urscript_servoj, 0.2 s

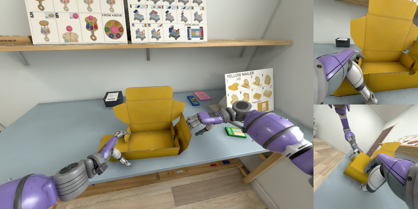R joints 69 53 -36 78 128 -77 -83, 506 -215 82, 4 52 -86, 6 85 52, 40, tips 15 19 124, 21 74 125, 4 75 125, -12 76 121. L joints 61 60 -65 126 -6 -37 113, 484 94 33, 28 -63 -72, -96 -15 -24, 96, tips 15 23 117, 24 -116 118, 2 -124 116, -12 -113 118. Torso joints 363. Base. Head -6 35. Camera 192 -9 479, 81 -8 -58, -10 -100 0
servoj([1.2022, 0.9271, -0.6238, 1.3633, 2.2302, -1.3490, -1.4490]) # right
rq_move(148) # right
set_thumb([0.015, 0.019, 0.124]) # right
set_index([0.021, 0.074, 0.125]) # right
set_middle([0.004, 0.075, 0.125]) # right
set_ring([-0.012, 0.076, 0.121]) # right
servoj([1.0645, 1.0543, -1.1386, 2.1920, -0.1077, -0.6440, 1.9783]) # left
rq_move(0) # left
set_thumb([0.015, 0.023, 0.117]) # left
set_index([0.024, -0.116, 0.118]) # left
set_middle([0.002, -0.124, 0.116]) # left
set_ring([-0.012, -0.113, 0.118]) # left
set_torso([0.363])
set_base([0.000, 0.000, 0.0000])
set_head([-0.0983, 0.6190])

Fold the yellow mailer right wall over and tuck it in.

servoj([1.2393, 0.9174, -0.6594, 1.4819, 2.1456, -1.2737, -1.3146]) # right
rq_move(131) # right
set_thumb([0.015, 0.016, 0.124]) # right
set_index([0.021, 0.078, 0.125]) # right
set_middle([0.004, 0.080, 0.125]) # right
set_ring([-0.012, 0.078, 0.121]) # right
servoj([1.0710, 1.0539, -1.1451, 2.1850, -0.0899, -0.6366, 1.9740]) # left
set_thumb([0.015, 0.022, 0.117]) # left
set_index([0.021, -0.117, 0.117]) # left
set_middle([0.004, -0.118, 0.118]) # left
set_base([0.000, 0.000, -0.0001])
